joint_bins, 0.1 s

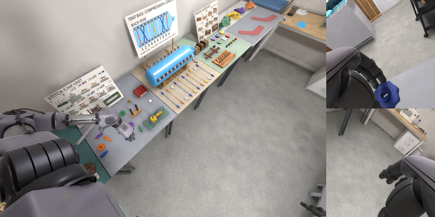R joints -8 58 125 40 -69 32, 455 -425 329, 0 0 -100, 100 0 0, 96, tips 15 -12 123, 26 105 124, 5 106 125, -16 106 122, -40 102 103. L joints -45 61 119 84 -47 -77, 192 361 112, -1 0 -100, -16 99 0, 42, tips 15 -15 124, 23 -73 126, 5 -72 125, -12 -42 56, -28 -39 51. Torso joints 802. Base. Head 45 62. Camera 205 46 916, 33 33 -88, 71 -71 0

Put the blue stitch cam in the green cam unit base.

129 127 128 128 127 127 255 128 128 128 128 128 128 128 128 128 128 128 128 128 128 128 140 124 126 127 113 128 73 128 128 128 128 128 128 128 128 128 128 128 128 128 128 128 128 128 128 128 128 128
